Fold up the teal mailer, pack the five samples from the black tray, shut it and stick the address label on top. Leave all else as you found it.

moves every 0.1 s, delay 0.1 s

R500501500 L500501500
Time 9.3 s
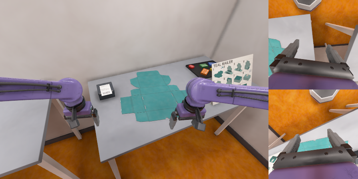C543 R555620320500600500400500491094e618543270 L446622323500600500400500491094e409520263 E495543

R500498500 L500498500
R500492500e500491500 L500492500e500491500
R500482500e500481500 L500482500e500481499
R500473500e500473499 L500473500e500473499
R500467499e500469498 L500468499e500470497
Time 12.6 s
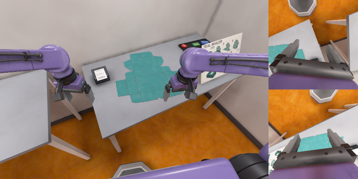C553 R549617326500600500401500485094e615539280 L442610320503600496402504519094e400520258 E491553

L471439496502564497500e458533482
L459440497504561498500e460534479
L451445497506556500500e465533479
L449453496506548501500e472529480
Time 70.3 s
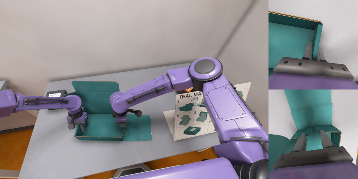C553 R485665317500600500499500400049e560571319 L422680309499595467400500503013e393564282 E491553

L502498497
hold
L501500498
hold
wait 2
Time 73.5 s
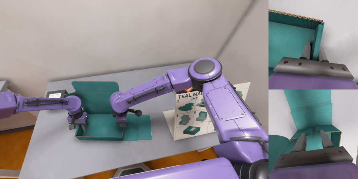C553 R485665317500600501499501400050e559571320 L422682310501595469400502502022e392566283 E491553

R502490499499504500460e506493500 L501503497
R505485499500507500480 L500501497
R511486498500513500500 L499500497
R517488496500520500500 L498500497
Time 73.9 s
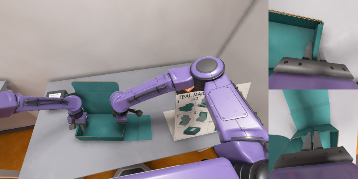C553 R486662316500600500496500400001e561570319 L422681309499595468400500502013e393565282 E491553

R525492496500528500500 L497501497
R532494495500535500500e527484496 L496502497
R537497495500539500500 L495503497
R539500495500542500500 L495503497
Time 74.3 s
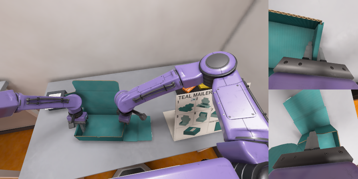C553 R493659314500600500470500405000e567564318 L422681309499594465400500503013e393566282 E491553

R540504497500542499500e531488493 L494503498
R540508499499543499500 L494504498
R541512500499543500500 L494504499
R542516501499543500500e531498490 L495504499
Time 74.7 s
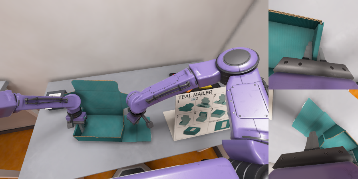C553 R505659313500600501430500428000e577560316 L420680308499593464400500504013e392565282 E491553

R542520503500543500500e531502490
R542523503500542499500e530506490 L496504499
R539526504500540499500e527509491 L496504499
R534528503500535500500 L495504499
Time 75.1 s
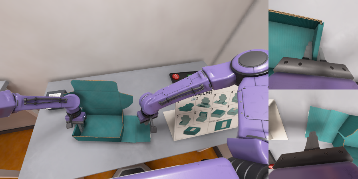C553 R519664314500600500405500469000e587560312 L419680308499593464400500504013e392565282 E491553

R524532503500525500500
R514534502500515500500
R506527501
R501516500
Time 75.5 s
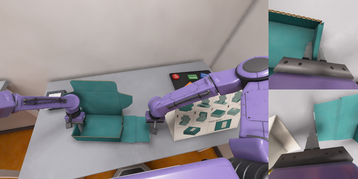C553 R528673315500600500400500501000e592564311 L419680308499593464400500504013e391565281 E491553

hold
hold
hold
R498510495500501500500
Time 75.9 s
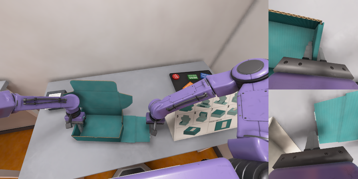C553 R529677315500600500400500503000e591566312 L419680308499594465400500504013e392565281 E491553

R498519490
R497524489500502500500e493518504
R496522492
R493515497
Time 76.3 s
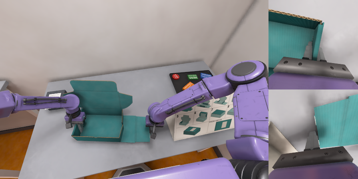C553 R528682312500600500400500504000e589569313 L419680308499594465400500504013e392565281 E491553

R490508499
R491503500
R494500500
R496493501
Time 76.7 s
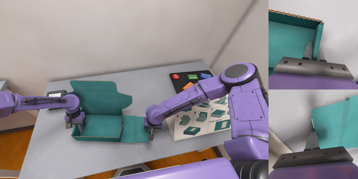C553 R526684311500600500400500504000e587572314 L418680308499594465400500504013e392565281 E491553

R496485501
R494476501500500503500
R490471501500500506500
R483468501500500512500e522486489
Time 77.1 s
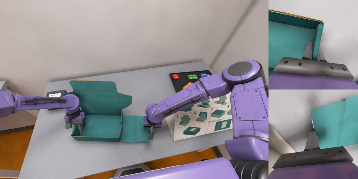C553 R525679311499600500400499504000e587569314 L418680308498594465400500504013e391565281 E491553

R476468501501500517500e527492486
R466470502501500522500e527499486
R459474502501500526500e527506486
R453480502501500529500e521514489
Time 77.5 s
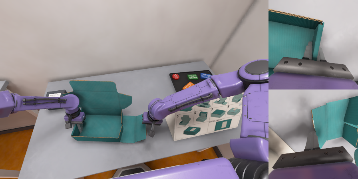C553 R518669312482598501402482504000e594565310 L418680309498594465400500504013e391565281 E491553

R451489502501500530500e518524491 L501503499
R455499502501500529500e511528494 L501503499497498500500e502502502
R462509502501500525500e506532497 Le500504501
R477519501
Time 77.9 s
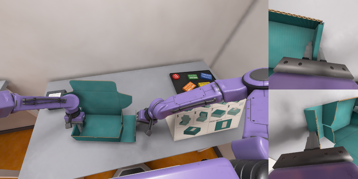C553 R504665313453588502412453504000e600571307 L418680309498594465400500504013e392565281 E491553

R492527500500500505500
R508532499500500493500
R518535499499500485500
R521535500499500481500
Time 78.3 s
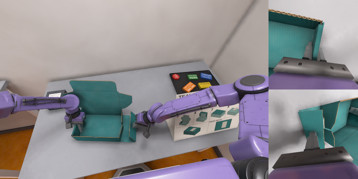C553 R501673312448586502414448504000e599579308 L419680309499594465400500503013e391566281 E491553

R519531500499500482500
R510514501500500490500
R500496501500500500500
R491481502501500509500
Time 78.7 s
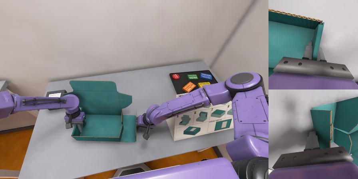C553 R507680312463593501407463504000e593579311 L419680309499594465400500503013e391566281 E491553

R485474502501500515500
R480472502501500519500
R476473502501500521500
R472475501501500523500
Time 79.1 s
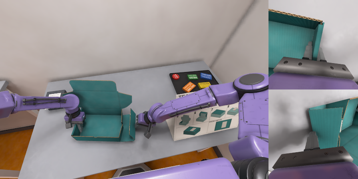C553 R503673313450586502414450504000e598578308 L418680309498594465400500503013e391566281 E491553

R471478501501500522500
R477485501501500517500
hold
hold
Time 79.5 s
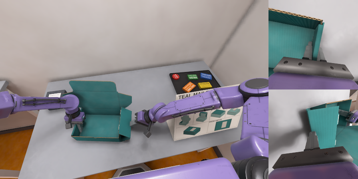C553 R495666313433574503426433503000e602580305 L418680309498594466400499503013e391566281 E491553

hold
hold
R498502501500500501540
R498501501500500501540
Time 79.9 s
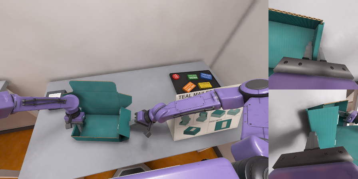C553 R495665313431572503428431503000e603580305 L418680309498594466400499503013e391565281 E491553

R498501501500500500540
R497501500500500500516
R491503498500500501500
R482505496
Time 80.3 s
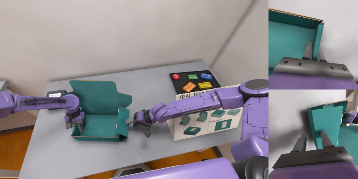C553 R495665313431572503428431503050e603580305 L418680309499594465400500503013e391565281 E491553

R472505492500500502500
R467502489
R465500487499500498500
R466499487498500493500
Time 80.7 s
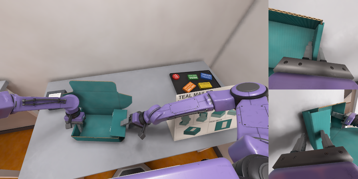C553 R487666311429571503429429503050e600586306 L418680309498594466400500504013e391565281 E491553

R472501489494499486500
R480504490491499478500
R488506492488498472500e439466527
R493508494486497468500e437467522
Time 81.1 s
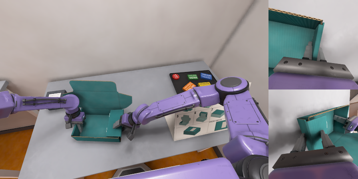C553 R478666307441581498419441507050e588586312 L418680309498594465400500504013e391565281 E491553

R496509495485495467500e438477515
R498510496484494467500
R499513496484493469500
R500518496484492471500
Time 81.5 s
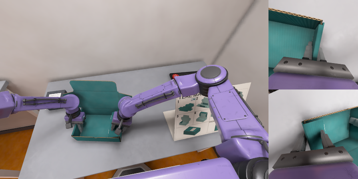C553 R477669306473595482404475510050e568578318 L419680309499594465400500503013e391566281 E491553

R503522497485494479500
R508524497487495486500
R513522499
R516519500495499497500e505513499
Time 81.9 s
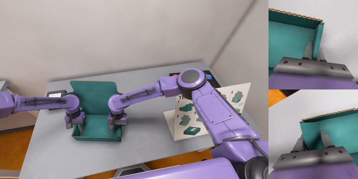C553 R478675305497594465400499505050e553582318 L419681309499594465400500503013e392566281 E491553

R512514500e509510499
R506510501e506508499
R501507501500500500500e502504499
hold
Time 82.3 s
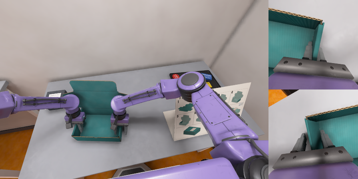C553 R481678304498593462400500504050e554585317 L419681309499594465400500502013e391566281 E491553

hold
hold
R500503500499500499460
R500503500499500499460
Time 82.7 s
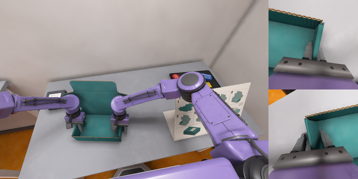C553 R481679305498593464400499505045e554586317 L419681309499594465400500502013e391566281 E491553

R501503500499500499470
R501502500
hold
hold
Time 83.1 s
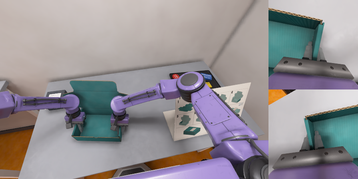C553 R481679305499593464400500504014e553586317 L419680309499594465400500503013e391566281 E491553

R500502500499501500500
hold
hold
hold
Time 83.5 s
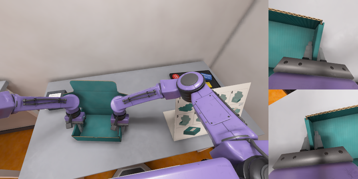C553 R481679304499593463400500503013e554585317 L419680309499594465400500503013e391566281 E491553

R499506500499501500507 L499502497497501500510
R499510500 L499500495497502500509
R500512501
R500513501 L500501497
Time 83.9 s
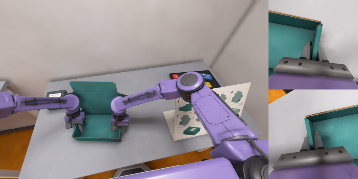C553 R481680305499594465400500504014e553586318 L419680308499593464400500504022e391566281 E491553

R500514501
R501516501
hold
R500515501496501500507
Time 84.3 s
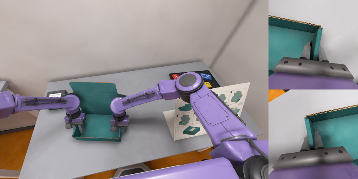C553 R481681305499594466400500503014e552586318 L419680308498593463400500504022e391566282 E491553

hold
hold
hold
hold
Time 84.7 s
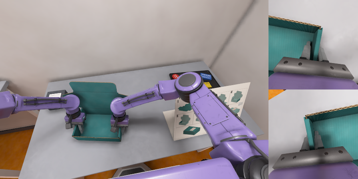C553 R481682306499594467400500504014e552586318 L419680308498593463400500504022e391566282 E491553

hold
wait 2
L499503504
L498504505
hold
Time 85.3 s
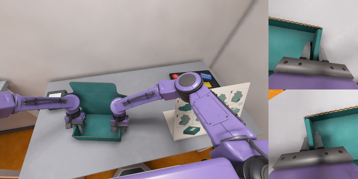C553 R481682306499594467400500504014e552586318 L419680308498593463400500504022e391566282 E491553

hold
L499503503
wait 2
R501512500494501500510
R501513500494501500508
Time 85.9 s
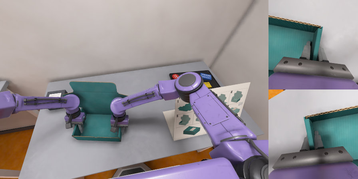C553 R481682306499594467400500504014e552586318 L418680308498593463400500504022e391566283 E491553

hold
hold
hold
hold
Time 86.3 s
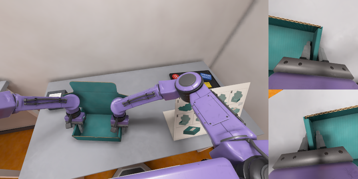C553 R480682306498595468400499504022e552586318 L418680308498593463400500504022e391566283 E491553

hold
R502508499493500499497 L499503502499500500497
R502504499
R502500499493500499497 L499503502499500500497
R503498501 L501504503
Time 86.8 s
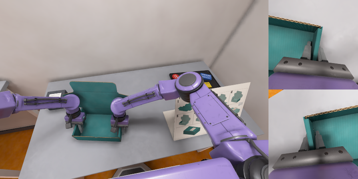C553 R481682306498595468400500504019e552585318 L419680308498593463400500505019e392566282 E491553

R510498512495498500497e512506500 L510503509499497500497
R519499525496496500500e515504501 L519503515499495500500
R527500535497494500497e519504501 L527503520499493500497
R531501539497493500500e516502501 L531504523499493500500
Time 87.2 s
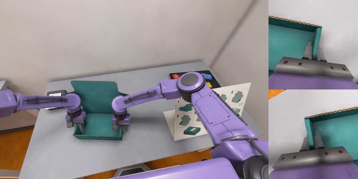C553 R484680308499594465400500502014e555586317 L421680310499593463400500502014e393566283 E491553

R531501540498493500500e516502500 L533504523500493500500
R531501540498492500500e513503500 L532504523500493500500
R530501540499493500500e511503500 L532504523500492500500
R530501541499493500500e509503500 L532504523499492500500
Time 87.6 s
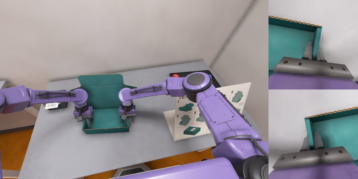C553 R493680320502593464400500494014e560586317 L430680317502593463400500494014e400568288 E491553

R530501541499493499500e506504499 L533504524499492500500
R530502541499493499500 L533504524500493500500
R530501541499493499500 L534504524500493500500
R530502541499493500500 L534504524500493500500
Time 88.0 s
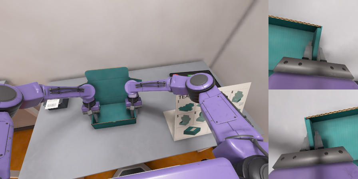C553 R502680333506593464401500485014e563587317 L440680324505593463401500485014e407571292 E491553

R530501541499493500500 L534504524500492500500
R530501541499493500500 L534504524500492500500
R530501542499493499500 L535504524500492499500
R528501540499493499500 L533504523500493499500
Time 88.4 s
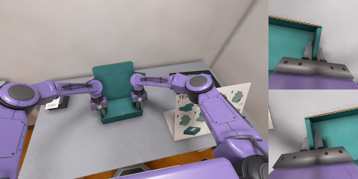C553 R512680346508593464403500476014e562589317 L451680332508593464403500476014e416575296 E491553

R520502528 L524504516500495500500
R511502515 L514504509
hold
hold
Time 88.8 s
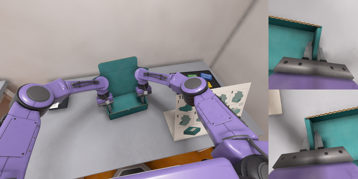C553 R519680356511593465405500470014e558591316 L459680338511593465405500470014e424578298 E491553

R500501500
R500501500499500500500
hold
hold
R500501500498501499500
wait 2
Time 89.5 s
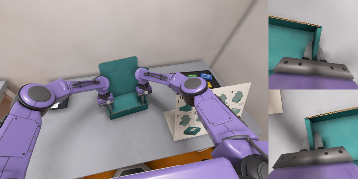C553 R520680357511593465405500469014e558591316 L460680338511593465405500469014e424578298 E491553

hold
hold
R500501499499500500516 L500502499499501499516
R500497500500500500500e506498500 L500498500500501500500
R500481501505500501500e525482503 L500482501505501502500e489478498
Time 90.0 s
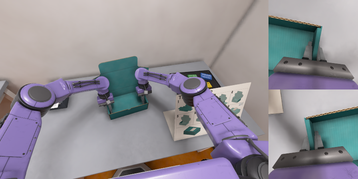C553 R520680357511593465405500470023e558591316 L460680338511593465405500469025e424579298 E491553

R500462503511500503500e541464505 L499463503511500504500
R500444503516500505500e552451504 L499445502516500505500
R501436501518500506500e554448498 L498436500518500505500
R504431499518500506500 L496431496518500505500
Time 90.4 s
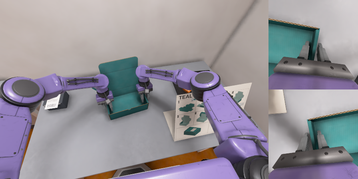C553 R520671357509596474405501469030e568583317 L460671338508596474405500470030e420568296 E491553

R507427498517501506500e550451487 L493428495516500505500
R511424494514502505500e548454482 L490425494514502505500
R514422489511505504500e545458478 L486423495511504504500
R516421482507508502500e539459476 L481421498508509503500
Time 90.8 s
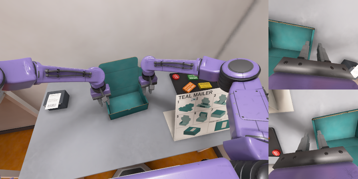C553 R521648357502600493405500470030e585567314 L458648338503600493405500470030e414544289 E491553

R516422475504512501500e533461475 L477422503504513501500
R516424471501516500500 L473423507501516501500
R516425469500518500500 L471424511500517500500e480484473
R516425468499518500500 L470424513499518500500e484488477
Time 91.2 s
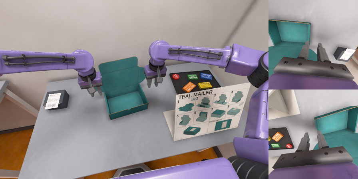C553 R526622351500600501402500481030e597554306 L451623338500600501402500481030e407531277 E491553

R516428468499517499500 L472428512499517500500e487491481
R512448476499512499500 L480448508499513501500
R507471486 L489471504
R502491495498503499500
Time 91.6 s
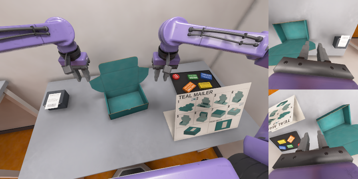C553 R531599341500600502400500500030e603543297 L443599342500600501400500499030e402527270 E491553

L498499503499501500500
hold
hold
hold
